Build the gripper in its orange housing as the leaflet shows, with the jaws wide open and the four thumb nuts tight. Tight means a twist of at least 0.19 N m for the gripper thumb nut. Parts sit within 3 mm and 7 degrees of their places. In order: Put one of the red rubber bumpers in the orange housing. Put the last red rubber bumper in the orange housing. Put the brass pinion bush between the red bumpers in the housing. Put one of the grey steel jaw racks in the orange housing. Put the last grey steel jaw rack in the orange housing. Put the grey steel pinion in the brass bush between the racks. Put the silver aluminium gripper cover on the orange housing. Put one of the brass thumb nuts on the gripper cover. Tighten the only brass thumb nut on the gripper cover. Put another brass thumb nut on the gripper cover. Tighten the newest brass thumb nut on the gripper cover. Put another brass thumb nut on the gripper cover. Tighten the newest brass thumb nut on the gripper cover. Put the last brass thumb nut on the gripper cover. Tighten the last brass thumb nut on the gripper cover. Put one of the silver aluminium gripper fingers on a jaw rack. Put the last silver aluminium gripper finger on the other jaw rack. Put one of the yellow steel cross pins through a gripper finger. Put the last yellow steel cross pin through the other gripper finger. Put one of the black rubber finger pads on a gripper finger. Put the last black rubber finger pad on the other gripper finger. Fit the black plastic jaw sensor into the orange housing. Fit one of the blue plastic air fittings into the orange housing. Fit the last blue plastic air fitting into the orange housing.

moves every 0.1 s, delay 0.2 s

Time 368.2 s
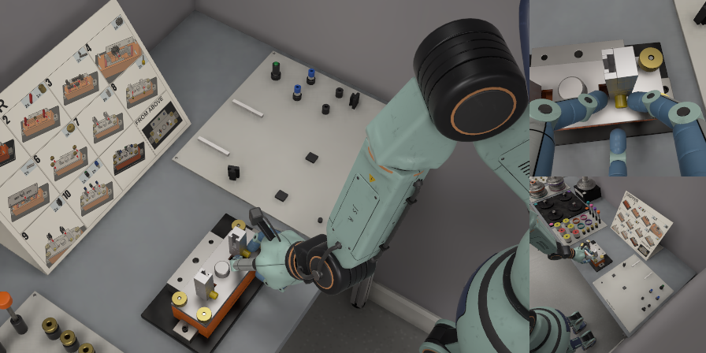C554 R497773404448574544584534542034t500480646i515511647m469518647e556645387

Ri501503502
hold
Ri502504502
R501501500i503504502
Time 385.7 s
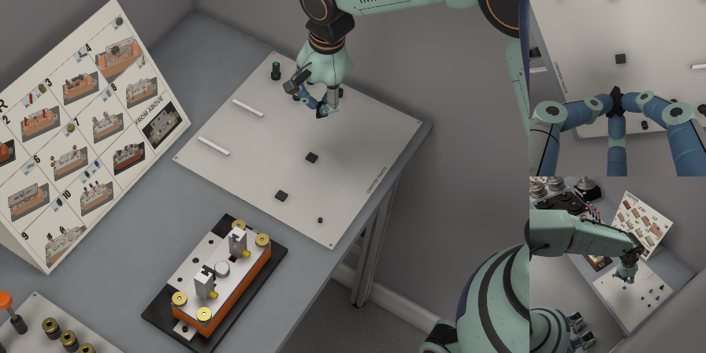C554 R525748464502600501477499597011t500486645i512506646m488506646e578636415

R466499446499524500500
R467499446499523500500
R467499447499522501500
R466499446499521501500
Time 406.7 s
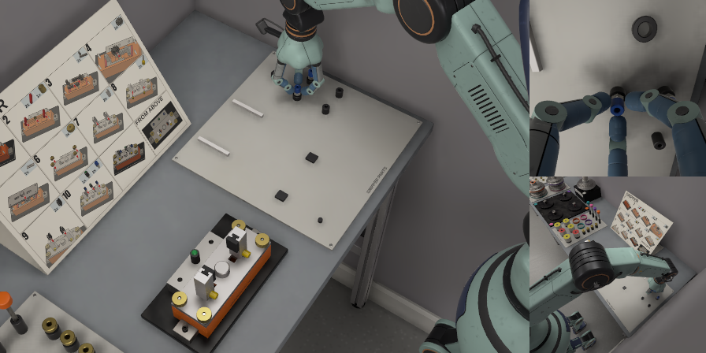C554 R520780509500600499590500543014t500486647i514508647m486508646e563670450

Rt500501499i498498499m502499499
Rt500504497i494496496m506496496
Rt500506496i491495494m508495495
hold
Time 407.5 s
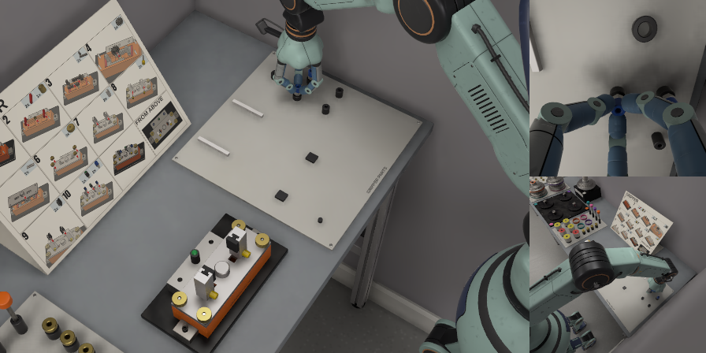C554 R520780509500600499590500543009t500488646i511506646m489506646e563670450

R500494500
R500486500
R500477500501499500500
R499469499501497500500
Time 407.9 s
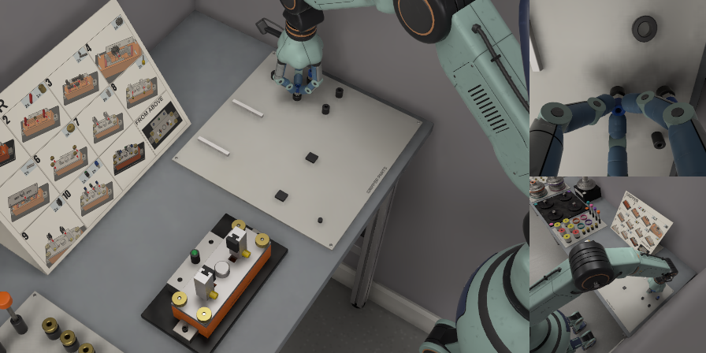C554 R520778509500600499590500543009t500488646i511506646m489506646e563669449

R497458494500494500500
R494450487499492500500
R487452473499489500500
R481463460500487500500
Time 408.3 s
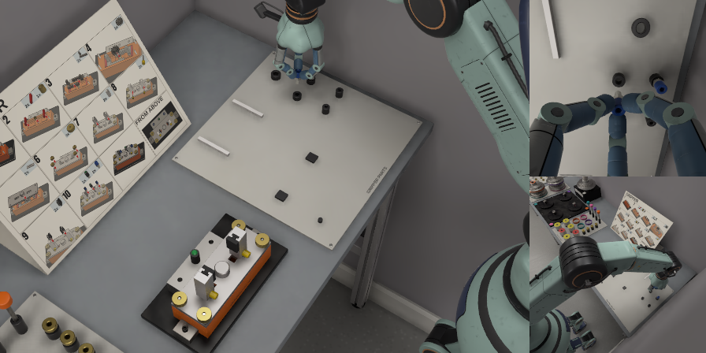C554 R519763507500600500588500548009t500488646i511506646m489506646e566660444

R476478451500487500500
R474489446499487500500
R473495445499487500500
R473497445500488500500
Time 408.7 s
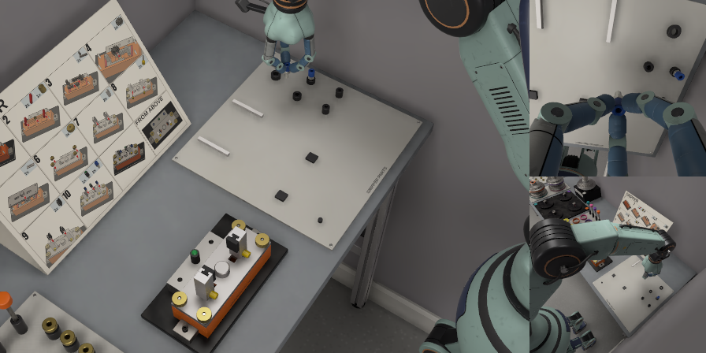C554 R510749489500600500577500564009t500488646i511506646m489506646e566650431

R473499444500487500500
R473499444499487500500
R473498444499487500500
R473498444499487500500
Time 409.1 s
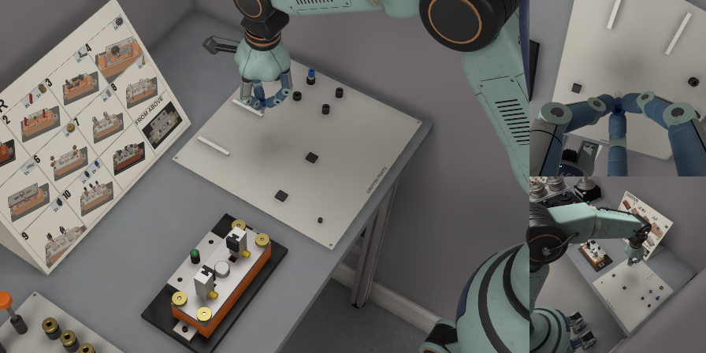C554 R499748465500600501563499578009t500488646i511506646m489506646e563647420

R473499444499486500500
R473499445499487500500
R473499444499487500500
R473499444499487500500
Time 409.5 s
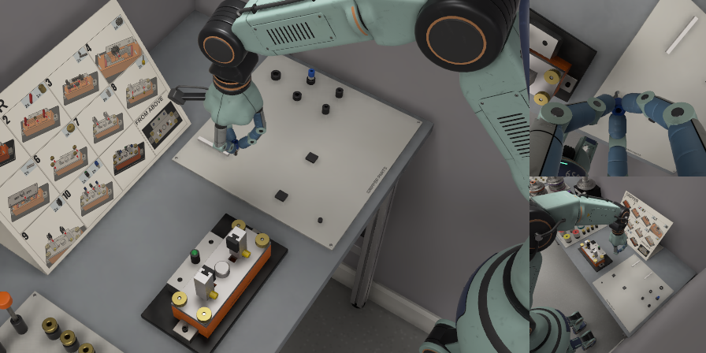C554 R487747440500600500546500589009t500488646i511506646m489506646e559646411

R473500445500488501500
R473504445500488501500
R475515447499488500500
R478527455499488500500
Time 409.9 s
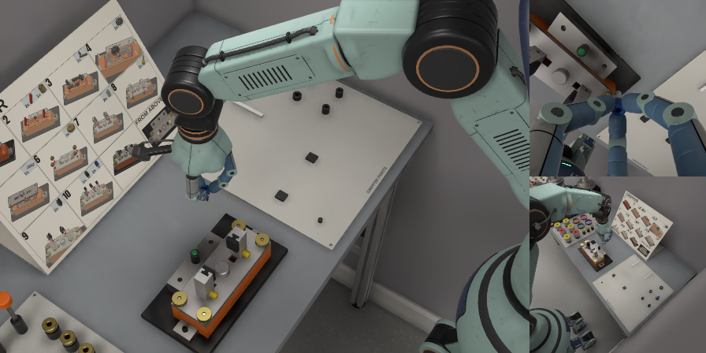C554 R475747416500600501528499596009t500488646i511506646m489506646e552649401

R484539468499489501500
R491543482499492501500m507497497
R496536492500495500500
R499525498
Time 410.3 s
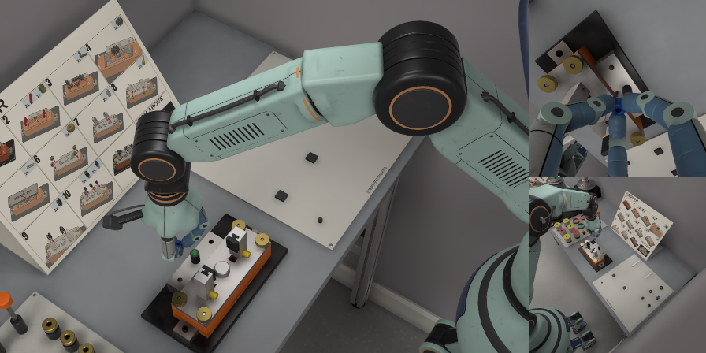C554 R467758400501600500513500599009t500488646i511506646m489506646e545656397

R500512500500499501500
hold
hold
hold
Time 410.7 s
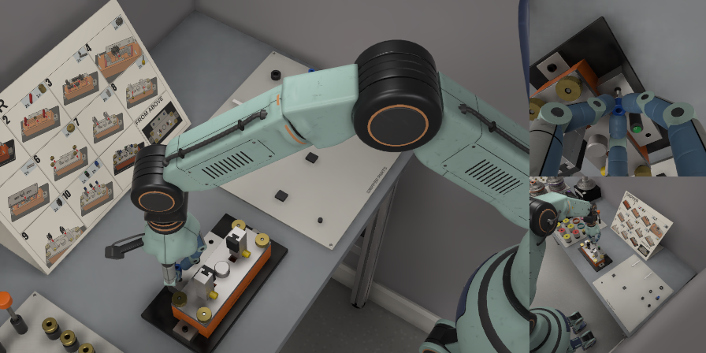C554 R466769398501600500508500600009t500488646i511506646m489507646e540661396

hold
R500501500500502500500
R500503500501503500500
R500504499501503500500
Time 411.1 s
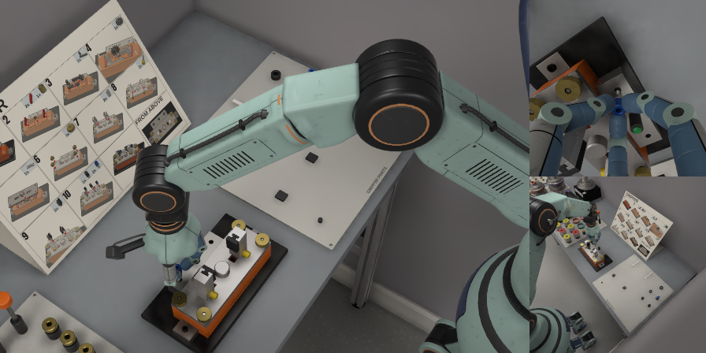C554 R466769398500600500509500600009t500488646i511506646m489507646e540661396

R500503499501503499500
R501504500
R500505500
R500506500
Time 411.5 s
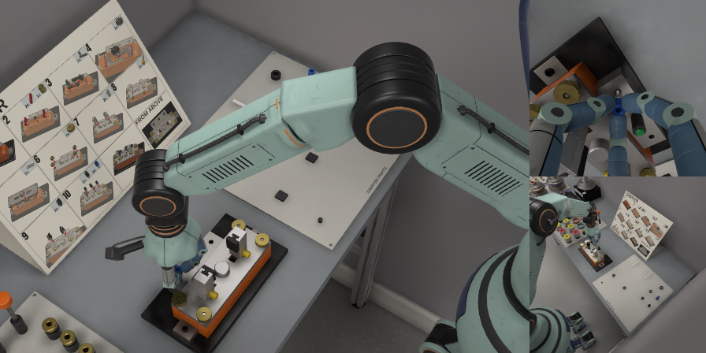C554 R466771398501600502513498599009t500488646i511506646m489507646e539662395

R500505500
R500505500
R500505500
hold
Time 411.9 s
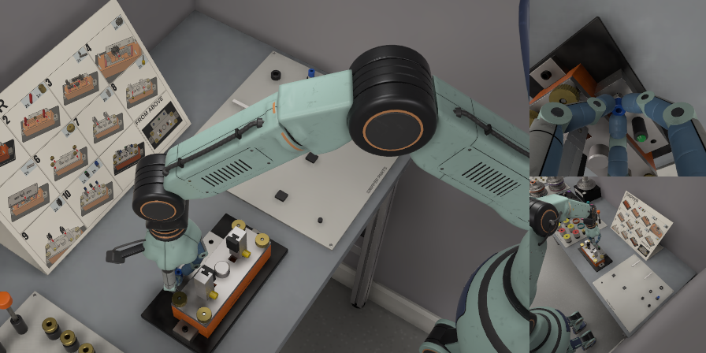C554 R466773398501600502513498599009t500488646i511506646m489507646e539663395

hold
hold
Rt500503499i496498498m504498498
Rt500500501i499500500m501500500
Rt500498500i502501500m498501500
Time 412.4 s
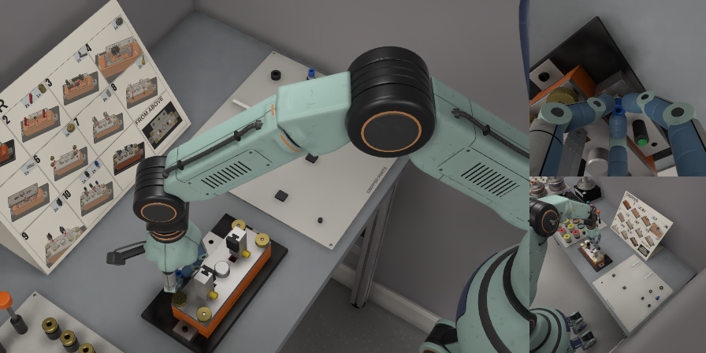C554 R466774398501600502513498599009t500488646i512506646m489507646e538663395

Rt500497500i502501500m497502500
Rt500498499
Rt500498500m499501500
Rt500498500m499500500
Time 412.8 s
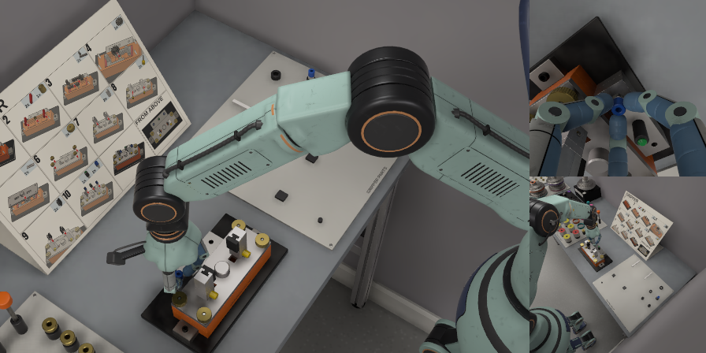C554 R466774398501600502513498599014t500486647i513508646m487508646e538663395

hold
R500499500i501501500
R500496501
R500493501499500501500
R500492501498500501500
R500495501
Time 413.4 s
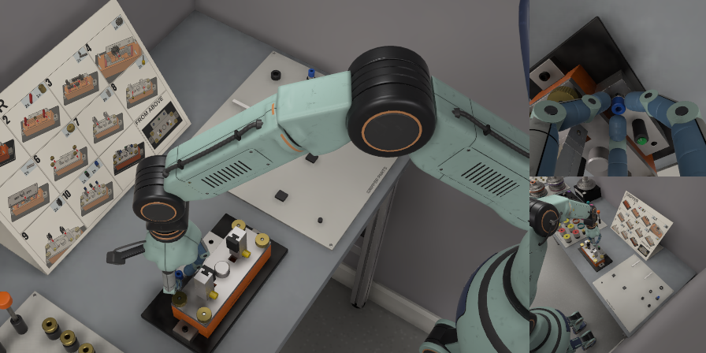C554 R466773398501600501513498599017t500483646i515508646m486508646e539662396

hold
hold
hold
Rt500505500i496498500m504498500
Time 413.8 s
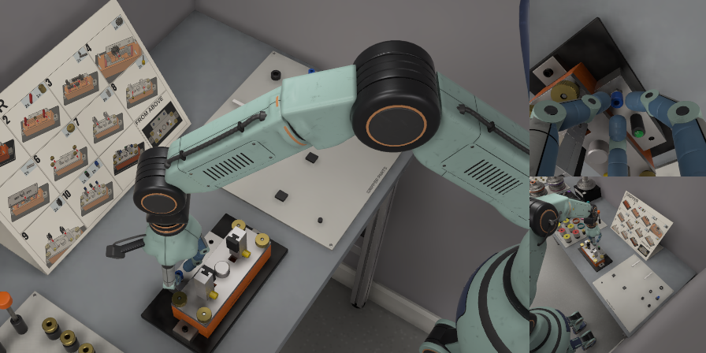C554 R466771398500600500513500599017t500483646i515509646m486508646e540662396

hold
Rt500505500i496498500m504498500
Rt500505500i496497500m504497500
Rt500505500i496497500m504498500
Rt500505500i496497500m504497500
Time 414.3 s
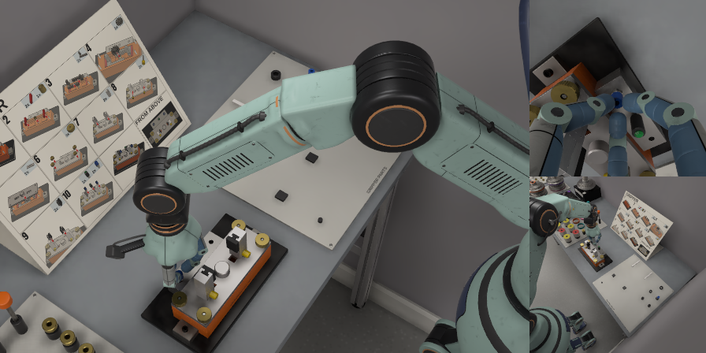C554 R466771398500600500513500599009t500488647i511507647m489507646e540662396

R500501500t500505500i495498500m504497500
R500503500i495497500m505497500
R500506500t500505498i494497497m506497497
R500508500t500508496i490494494m510494494
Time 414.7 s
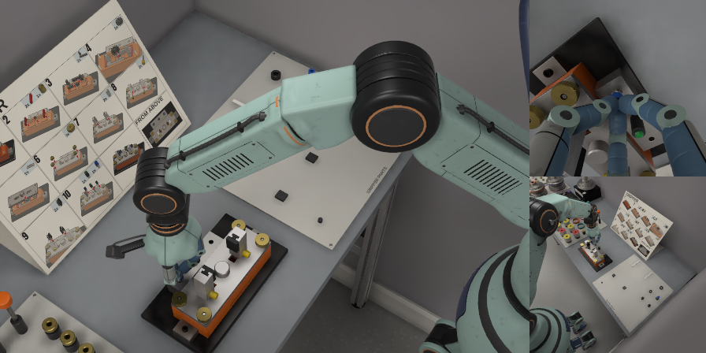C554 R466771398500600500513500599000t500493648i507505648m493504648e539662396

R500510500t500512493i485491490m515491490
R500510500t500518490i479487485m521487485
R500511500
R500512500
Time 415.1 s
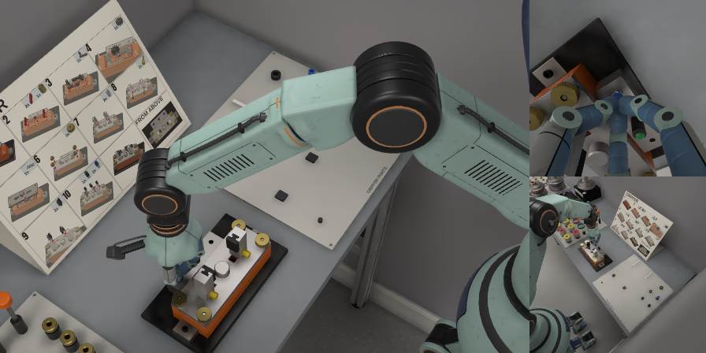C554 R466772398500600500513500599000t500494647i506504647m493505647e539662396

Rt500517490
hold
hold
R499498500t500514492i482489487m518488487
R500492501500501499500t500502496i494495494m507495494
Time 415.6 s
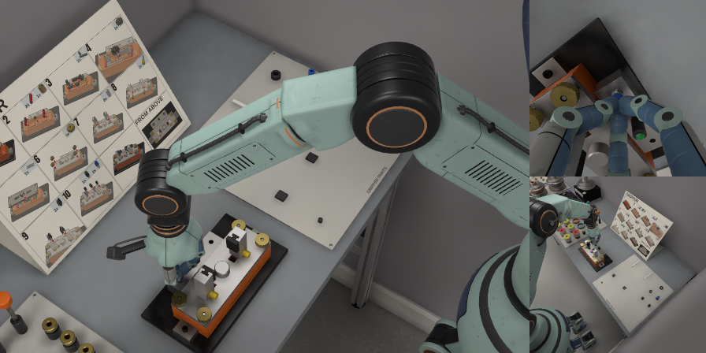C554 R466772398500600500513500599000t500494647i506505647m493505647e539662396

R502477505500503500500t500489499i507503498m493503498
R506463510500504500500t500484500i513506500m488507500
R512459524500506500500t500487501i511507501
R518464538500508500500
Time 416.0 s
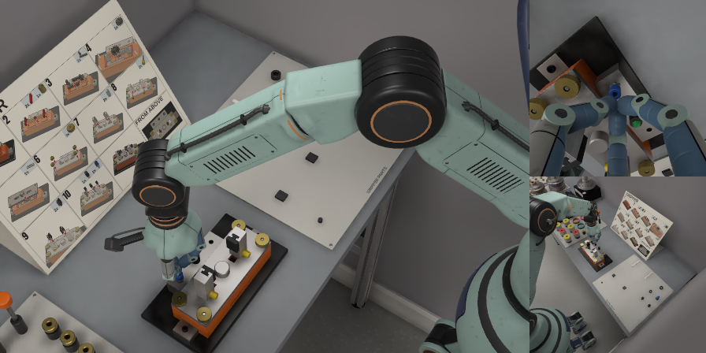C554 R467763400500600500517500599011t500485646i511506645m489506645e543658397

R524478548500509500500
R527491553500509499500
R527498555501509499500m499500500
R527501556501509499500
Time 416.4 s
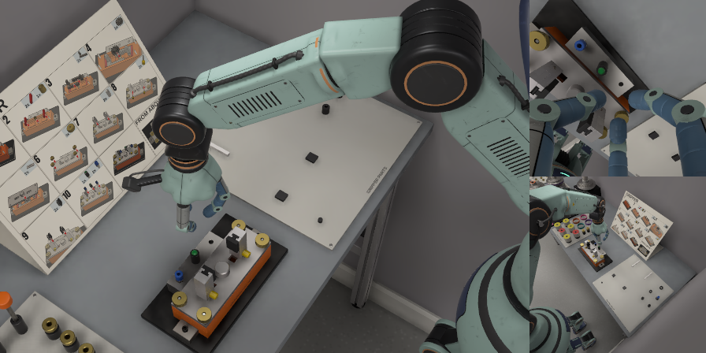C554 R476753416500600500527500596026t500479647i518511646m482511647e551651402

R528501556501509499500
R528502556501509499500
R528502555501510499500
R527502554501510499500
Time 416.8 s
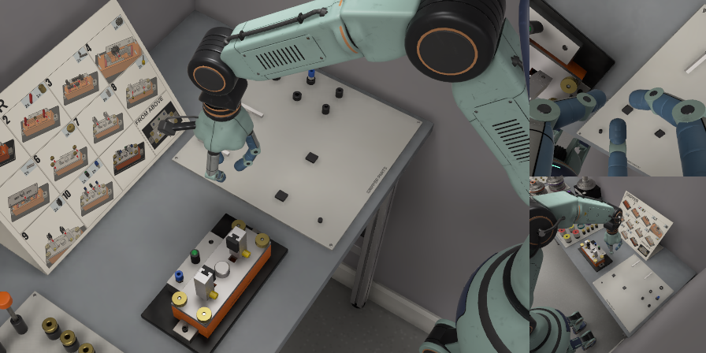C554 R489753444501600500542500591027t500479647i518511647m481511647e558648414

R528501555501510500500
R528502556501510500500
R528502556501510499500
R527501555501509499500
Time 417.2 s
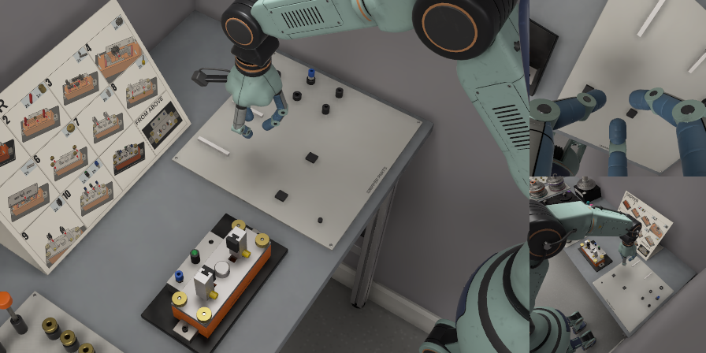C554 R501753468501600500556499583027t500479647i518511647m481511647e563649423

R527501555501509500500
R528502555501509500500
R528503555501509500500
R527505555501509499500
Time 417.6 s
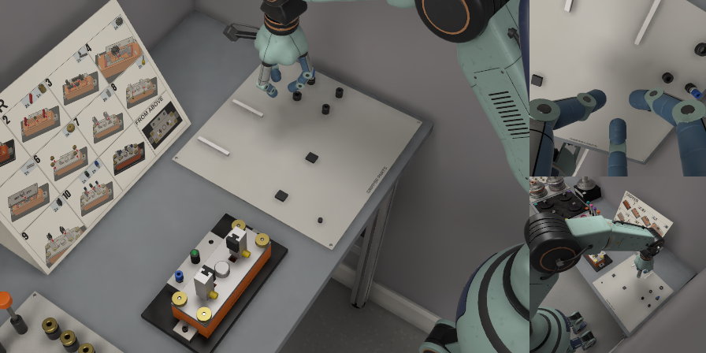C554 R513754492501600500567499575027t500479647i518511647m481511647e566653435

R526514552501509499500
R524526547501508500500
R518537535501507500500
R510542521501506500500
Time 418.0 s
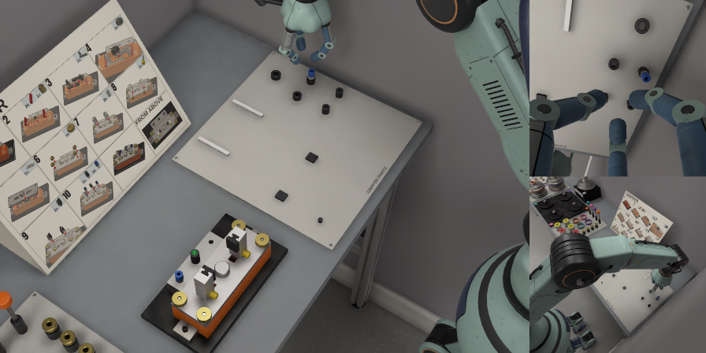C554 R525760515502600500576498565027t500479647i518511647m481511647e568663448

R503535508
R501525502501502500500
R500512500
R500504500501500500500
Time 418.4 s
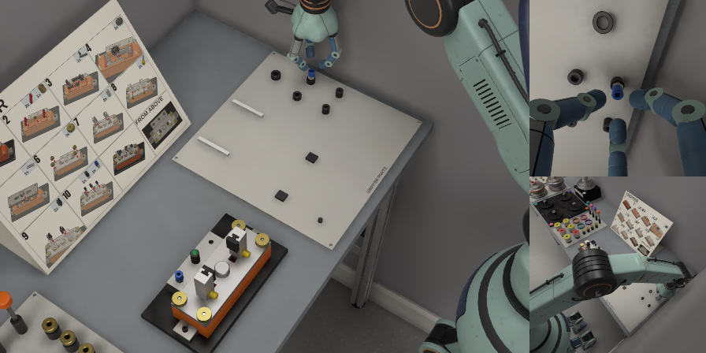C554 R527775520502600501580498560027t500479647i518511647m481511647e567672454

hold
hold
R500504499
R500508499501500501500
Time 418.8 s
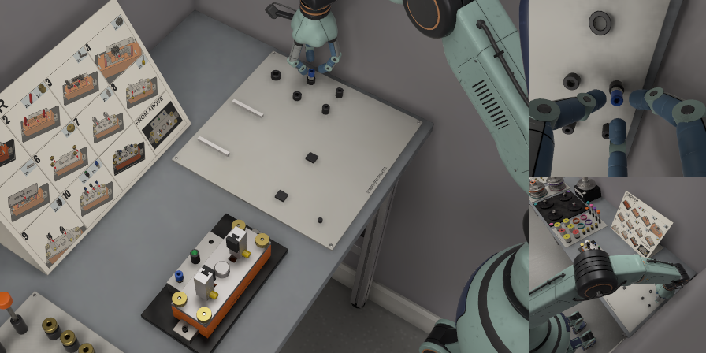C554 R527776520502600502580497560027t500479647i518511647m481511647e567672454

R500510500
R500509500
hold
hold
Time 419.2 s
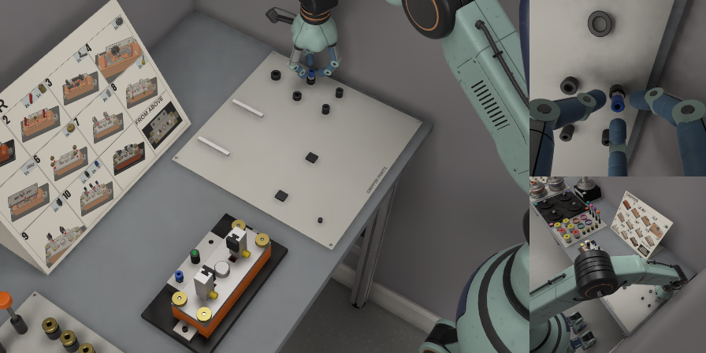C554 R527779520501600502580497560027t500479647i518511647m481511647e566673455

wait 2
Rt500505500i496497500m504497500
hold
Rt500505500i496497500m505497500
Rt500505500i495498500m505498500
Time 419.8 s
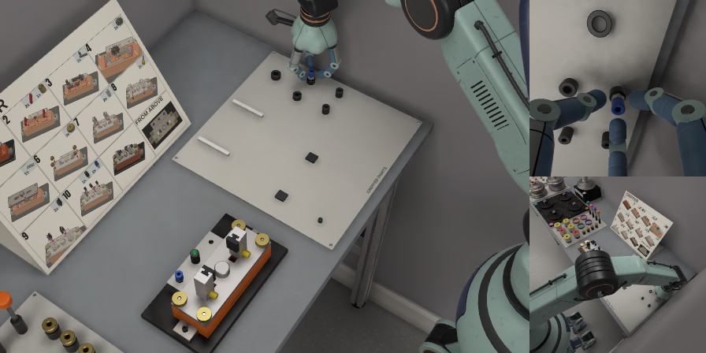C554 R527780520501600502580497560025t500480647i518510647m482510647e566673455

Rt500505500i496498500m505498500
Rt500505500i495497500m505497500
Rt500501500i499499500m501499500
Rt500503498i495497497m505497497
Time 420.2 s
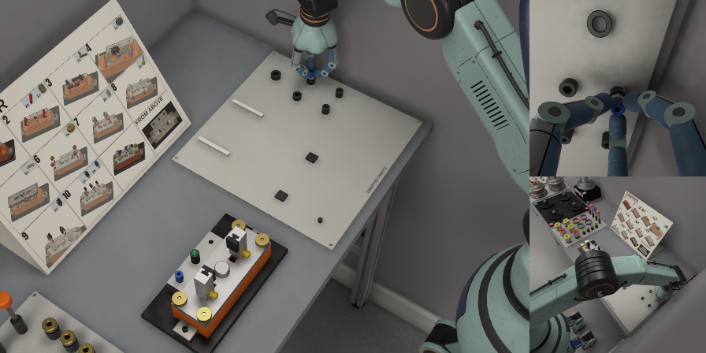C554 R527780520501600502580497560011t500487647i512507647m488507647e566673455

R500501500t500507496i491495494m509494494
Rm509495495
hold
Rt500506497i493496496
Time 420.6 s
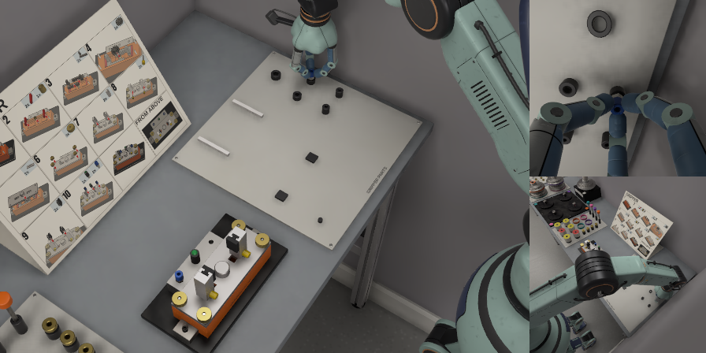C554 R527780520501600502580497560009t500487647i511506646m489506647e566673455

hold
hold
R500493500
R500485500
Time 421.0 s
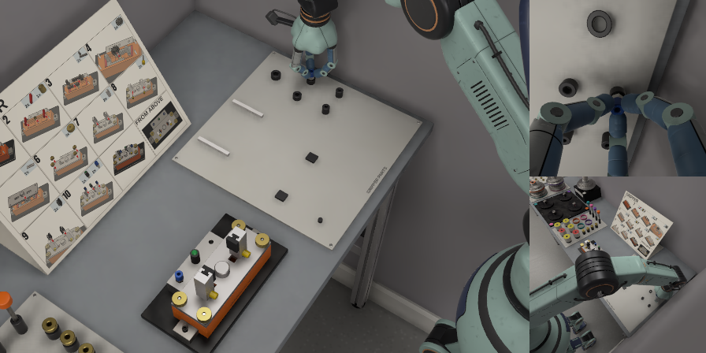C554 R527780520501600502580497560009t500488646i511506646m489506647e566673455

R500476500500498500500
R499468499500496500500
R496456493500494500500
R493449484499491499500
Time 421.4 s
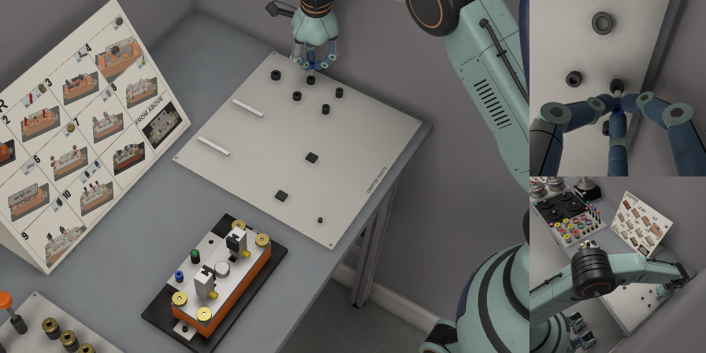C554 R527772520501600503578497562009t500488646i511506646m489506647e567670453

R486454470499488499500
R479465457500486500500
R476479448500485500500
R474490444499486500500
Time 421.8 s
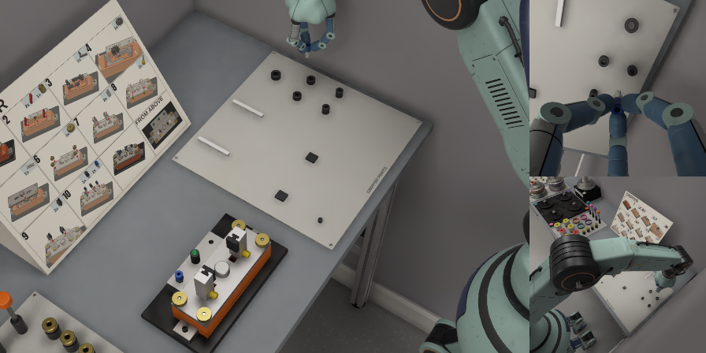C554 R523752511501600503568497573009t500488646i511506646m489507647e569659445

R473496443499486500500
R473498442499486499500
R473499442499486499500m507494496
R472499442499485500500
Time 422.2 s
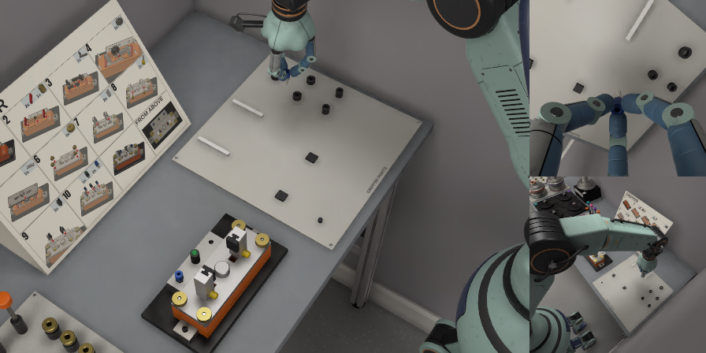C554 R510748483501600503549497587009t500488646i511506646m489506647e567648428

R473498442499485501500
R473498443499486500500
R473498443499486500500
R473499443499486500500i494495497
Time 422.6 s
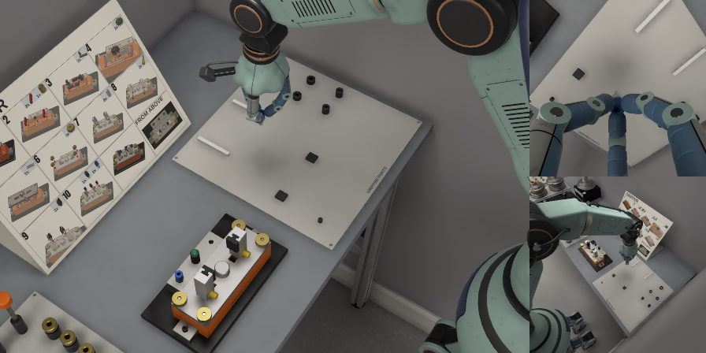C554 R498747458500600503528497596009t500487646i511506646m489506647e565644417

R474500443499487500500
R474503443499487500500
R475513446499486501500
R477526452500486501500
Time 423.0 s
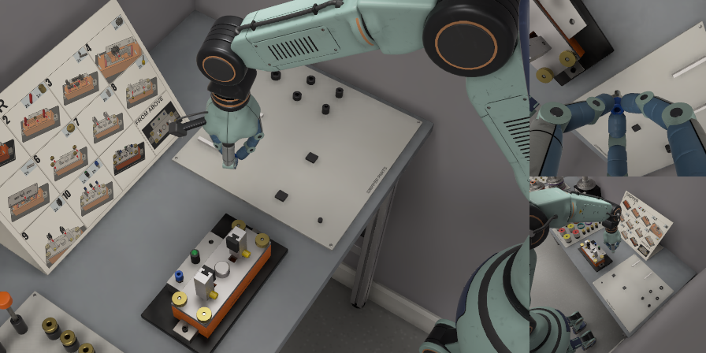C554 R487747433500600503508497600009t500487646i511506646m489506647e560645408

R484538466500489500500
R490544479499491500500
R495538491499494501500
R499526497
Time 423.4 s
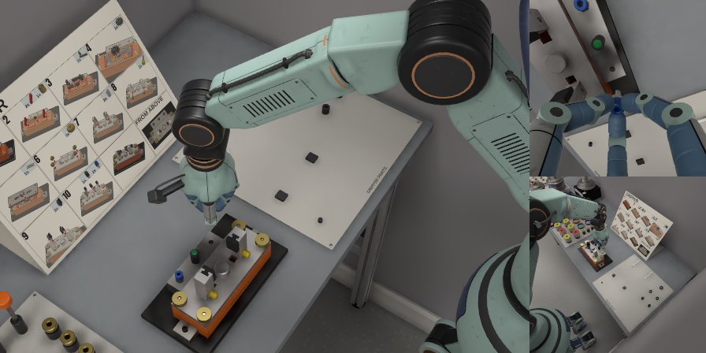C554 R479762417500600503490497599009t500487646i511506646m489506647e551651403

R501513500500499500500
hold
hold
hold
